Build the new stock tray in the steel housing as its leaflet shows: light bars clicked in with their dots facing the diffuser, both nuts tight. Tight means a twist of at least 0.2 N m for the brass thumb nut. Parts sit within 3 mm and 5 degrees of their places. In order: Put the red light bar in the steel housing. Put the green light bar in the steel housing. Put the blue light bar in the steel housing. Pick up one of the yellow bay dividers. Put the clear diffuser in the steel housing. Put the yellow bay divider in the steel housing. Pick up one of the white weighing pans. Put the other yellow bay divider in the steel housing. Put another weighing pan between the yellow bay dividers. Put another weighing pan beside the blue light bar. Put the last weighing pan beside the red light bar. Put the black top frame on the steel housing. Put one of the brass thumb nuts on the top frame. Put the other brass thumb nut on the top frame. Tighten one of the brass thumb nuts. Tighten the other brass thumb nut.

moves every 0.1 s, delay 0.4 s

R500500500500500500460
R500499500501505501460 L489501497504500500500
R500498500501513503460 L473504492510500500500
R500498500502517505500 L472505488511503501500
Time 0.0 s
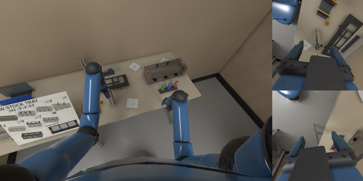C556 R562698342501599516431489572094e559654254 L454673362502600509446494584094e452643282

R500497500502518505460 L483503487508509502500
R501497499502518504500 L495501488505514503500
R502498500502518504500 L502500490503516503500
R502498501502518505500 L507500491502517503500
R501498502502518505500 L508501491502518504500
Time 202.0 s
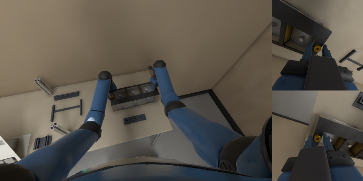C556 R542698388500600500443500418036e551632309 L460699366501600500429501430036e455640286

R501499500500450500500 L500500500499447500500
R500500500500450500500 L500499500500448499500
R500500500500450500500 L500499500500448499500
R500500499500450500500 L500500499500448500500
R500500499500450500500 L500500500500448500500
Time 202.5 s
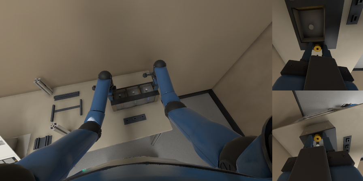C556 R542698388500600500545500410036e551632309 L460699366500600500531500405036e455640287

R500500500500450500500 L500500500500448499500
R500499500500450499500 L500499500500448499500
R500499500500449499500 L500500499500447500500
R500500499499450500500 L500500499499448500500
R500500500500450500500 L500500500500448499500
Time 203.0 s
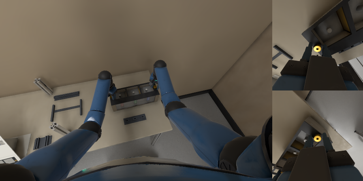C556 R542698388500600500597500477036e551632309 L460699366500600501594500466036e455640286

R500499500500450500500 L500499500500448499500
R500499499500450500500 L500499499500448500500
R500500500500450500500 L500499500500448500500
R500500500500450500500 L500500500500448499500
R500499500500450500500 L500500500500448499500
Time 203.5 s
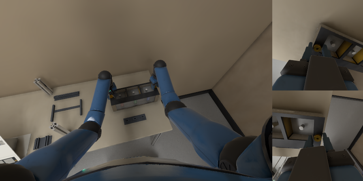C556 R542698388500600500574500567036e551632309 L460699366501600500579499562036e455640286

R500499500500450500500 L500500500500448500500
R500500500500450500500 L500500500500448500500
R500500500500449500500 L500499500500447500500
R500499500501449500500 L500499499500447500500
R500499500501450500500 L501500500500448499500
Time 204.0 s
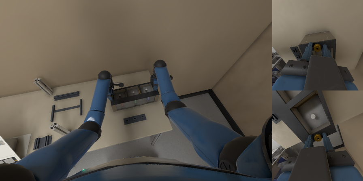C556 R542698388500600500477500597036e551632309 L460699366500600500479500598036e455640286

R500500499500450500500 L500500500500460499500
R500500499500450500500 L500499500500482500500
R500500500500462500500
R500500500500482500500 L500500500500500500500
hold
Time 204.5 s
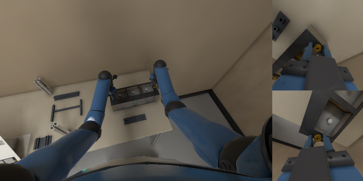C556 R542698388500600500410500544036e551632309 L460699366501600500413500550036e454640286

hold
hold
R500499499500501500464 L500499499500500500464
hold
R500500500
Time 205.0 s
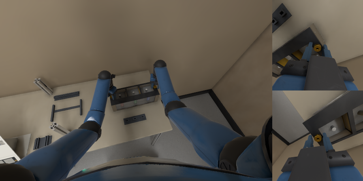C556 R542698388500600500400500510036e551632309 L460699366500600500412500547036e455640286

hold
hold
hold
R500500500500511500500 L500500500500512500500
R500500500500532500500 L500500500500533500500
R500500500500547500500 L500500500500547500500
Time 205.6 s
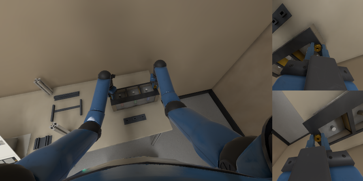C556 R542698388500600500401500510025e551632309 L460699366500600500412500547025e455640286

R500500500500550500500 L500500500500551501500
R501500500500550500500 L500500500500552501500
R501500500500551500500 L500500500500552500500
R501500500500551500500 L500500500501552500500
R501500500500551500500 L500500500501552500500
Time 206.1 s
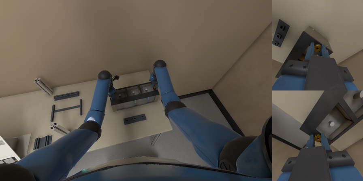C556 R542698388500600500425500566025e551632309 L460699366500600500457500590025e455640287

R501500499500551500500 L500500500500552500500
R501500499500551500500 L500500500500552501500
R501500499500551500500 L500500500501552501500
R501500499500551500500 L500500500500552500500
R501500499500551500500 L500500500500552500500
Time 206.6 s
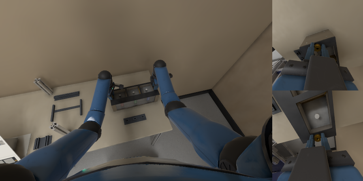C556 R542698388500600500514500599025e551632309 L460699366501600500553500585025e455640286

R501500499500551500500 L500500500500552500500
R501500499500551500500 L500500500501552500500
R501500499500551500500 L500500500501552500500
R500500498500551500500 L500500500500552501500
R500500498500550500500 L500500500500551501500
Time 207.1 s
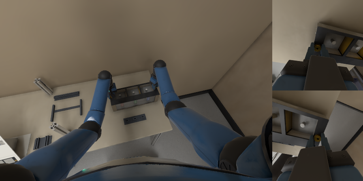C556 R542698388500600500586500552025e551632309 L460699366501600500599499510025e455640286

R500500498500551501500 L500500500501552501500
R500500498500551501500 L500500500501552500500
R500500499500551501500 L500500500501552500500
R500500499499551501500 L500500500501552500500
R500500499500551500500 L500500500501552500500
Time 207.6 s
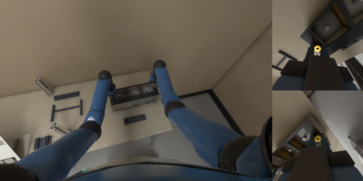C556 R542698388500600501586500448025e551632309 L460699366500600500554500416025e455640286

R500500499500551500500 L500500500501552501500
R500500499500550500500 L500500500501552501500
R500500499500551500500 L500500500500553500500
R500500499500551500500 L500500500500541500500
R500500499500551500500 L501500500500519500500
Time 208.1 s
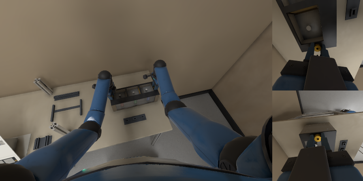C556 R542698388500600500514500401025e551632309 L460699366500600500468500405025e455640286

R500500499500540500500
R500500500500519500500
R500500500500505500500
hold
hold
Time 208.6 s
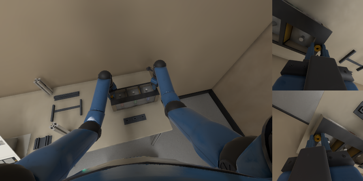C556 R542698388500600500428500431026e551632309 L460699366500600500416500446025e455640286

R500500500500510500500 L500500499500510500500
R500500500500518500500 L500500499500518500500
R500500500500513500500 L500500500500513500500
L500500500500505500500
hold
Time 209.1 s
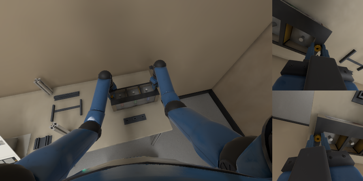C556 R542698388500600500418500443025e551632309 L460699366500600500413500451025e455640287

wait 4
L500501500
hold
R500500501
hold
L500501500500502500500
L500501500500510500500
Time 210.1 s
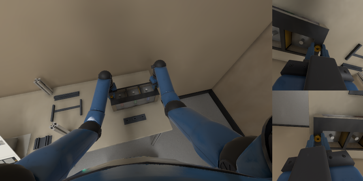C556 R542699388500600500412500452024e551632310 L460699366500600500408500462025e455640287

L500501500500517500500
L500501500500512500500
hold
hold
R500500501501501500512
hold
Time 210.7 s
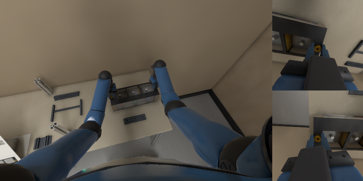C556 R542699388500600500412500452024e551632310 L460699366500600500403500476025e455640287

R500500501500500500500
hold
L500501501500501500500
hold
R500500500500497500500
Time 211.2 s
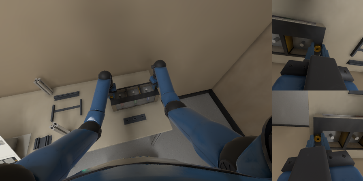C556 R542699388500600500412500453026e551632310 L460699366500600500403500477024e455640287

R500500500500482500500
R500501500500466500500
R500501500500459500500
R500500500500457500500
R500500500500457500500
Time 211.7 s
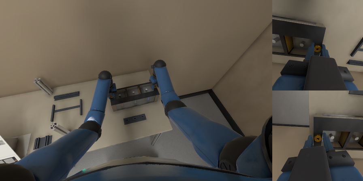C556 R542698389500600500418500442036e551632310 L460699366500600500403500478024e455640287

R500500500500457500500
R500500501500457500500
R500500501499461500500
R500500500499476500500
R500500500500492500500
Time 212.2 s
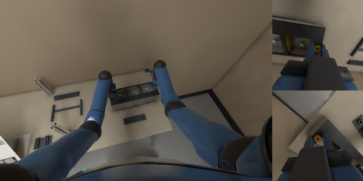C556 R542699388500600501487501401036e551632309 L460699366500600500403500478024e455640287

hold
hold
R499500501500500500464
hold
R500500500
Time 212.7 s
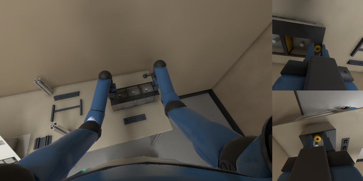C556 R542699388500600500525500403036e551632310 L460699366500600500403500478024e455640287

hold
hold
hold
R500500500500511500500
R500500500500529500500
R500500500500541500500
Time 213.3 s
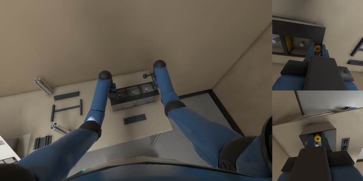C556 R542699389500600500525500403025e551632310 L460699366500600500402500478024e455640287

R500500500500545500500
R500500500500546500500
R500500500500546500500
R500500500500535500500
R500500500500517500500
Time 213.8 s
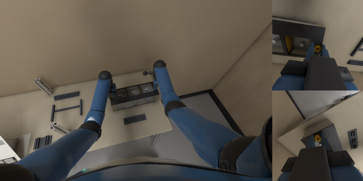C556 R542699389500600500470500404026e551632310 L460699366500600500402500478024e455640287

hold
hold
R500500500500510500500
R500500500500518500500
R500500500500513500500
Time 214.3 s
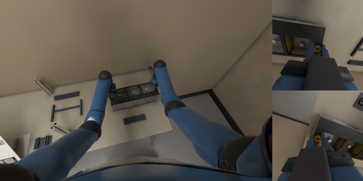C556 R542699388500600500428500430025e551632310 L460699366500600500402500478024e455640287

hold
hold
R500500501500510500500
R500500501500518500500
R500500501500513500500
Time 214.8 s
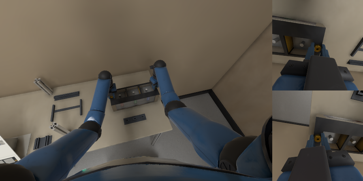C556 R542699388500600500417500444025e551632310 L460699366500600500402500478024e455640287

hold
hold
R500500500500501500512 L500500501500500500512
hold
hold
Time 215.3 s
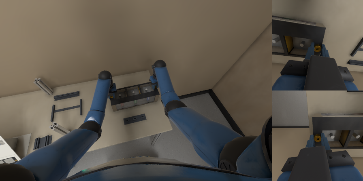C556 R542699389500600500409500458024e551632310 L460699366500600500402500478024e455640287

hold
hold
L500500500
hold
hold
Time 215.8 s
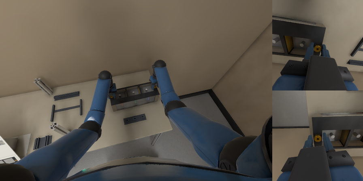C556 R542699388500600500409500459036e551632309 L460699366500600500402500478036e455640287

hold
hold
R500500499
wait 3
R500483500 L500484499
R500469499500499500540 L500470499501500499540
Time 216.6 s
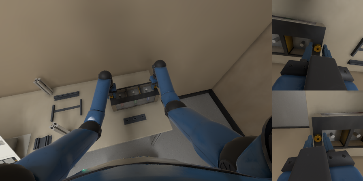C556 R542699388500600500409500459036e551632309 L460699366500600500402500478036e455640287

R501470496502496499540 L501470497502497499540
R502477493503492498540 L502477493502493498540
R503484491505487498540 L503484491504488497540
R504490491506484497540 L503489491505485496500
R504493491507484497531 L504491490505484495500
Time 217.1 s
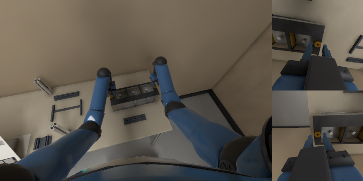C556 R542689388501600502410501457036e551634307 L460690366501600502403501476040e455641285

R503493490507484497500 L504492490506484495500
R503493490506484496500 L503493490506484496500
R503492490507483496500 L504492490505484496500
R503492490507483497500 L504492489505484496500
R503493490506484497500 L503492489506485496500
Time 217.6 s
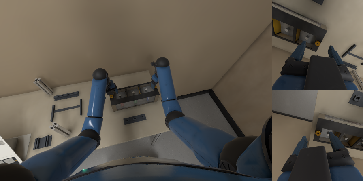C556 R544682383503599514426512434080e552641297 L462683361507599513414512451080e454646276

R503492490506484497500 L503492490506485495500
R503492490507484497500 L504492490506484495500
R502492490507484497500 L503491490506484496500
R502492490507484497500 L503491490506484496500
R503492490507484497500 L503492490505484496500
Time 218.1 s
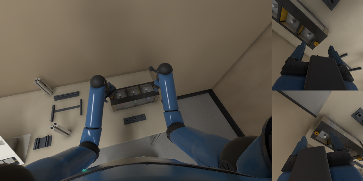C556 R546678377503596528452526416080e554647286 L464679355509596526434525429080e453650265

R503493490506484497500 L502492490505485496500
R501495493504489498500 L501494493504490497500
R500497497502495499500 L501497497502495498500
R500499499501498500500
hold
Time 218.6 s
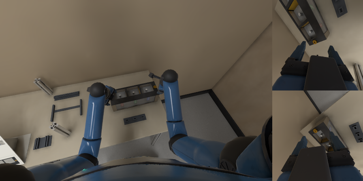C556 R547673371497591541484540410080e556651275 L466673349506592540462539416080e453653254

hold
R500500500
L500500499
hold
hold
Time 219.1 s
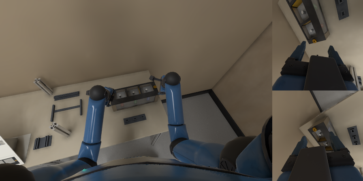C556 R547673371496590543486542410080e556651272 L466673349506591541465540415080e453653252

hold
hold
hold
hold
hold
hold
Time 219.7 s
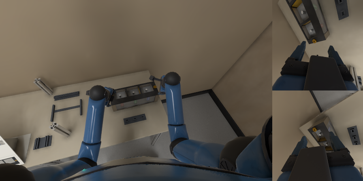C556 R547673371496590543486542410080e556651273 L466673349506591541465540415080e453653253

hold
hold
hold
hold
hold
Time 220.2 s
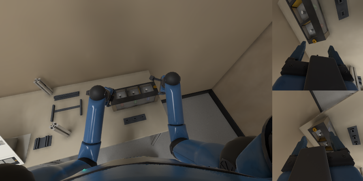C556 R547673371496590543486542410080e556651273 L466673349506591541465540415080e453653253

hold
hold
hold
hold
hold
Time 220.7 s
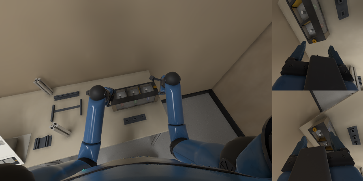C556 R547673371496590543486542410080e556651273 L466673349506591541465540415080e453653253

done
